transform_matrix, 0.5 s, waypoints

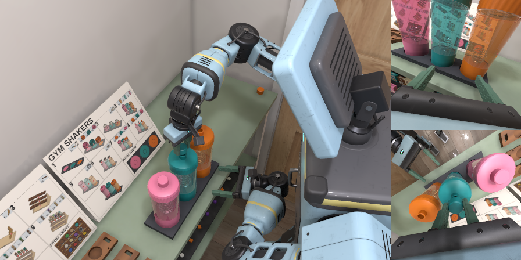R 440 -86 263, 7 -5 -100, 55 84 0, 32. L 321 -130 56, 97 -4 -22, -4 -100 0, 96. Base. Camera 251 588 1106, 14 -66 -74, -98 -21 0
right matrix: -0.832 0.549 0.072 0.440 0.547 0.836 -0.050 -0.086 -0.088 -0.002 -0.996 0.263; gripper: 0.032
left matrix: 0.222 -0.037 0.974 0.321 -0.009 -0.999 -0.036 -0.130 0.975 0.000 -0.223 0.056; gripper: 0.096
base: 0.000 0.000 0.000

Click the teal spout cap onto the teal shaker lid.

right matrix: -0.832 0.550 0.073 0.440 0.547 0.835 -0.049 -0.086 -0.088 -0.001 -0.996 0.258; gripper: 0.021
left matrix: 0.223 -0.037 0.974 0.321 -0.009 -0.999 -0.036 -0.130 0.975 0.000 -0.223 0.056
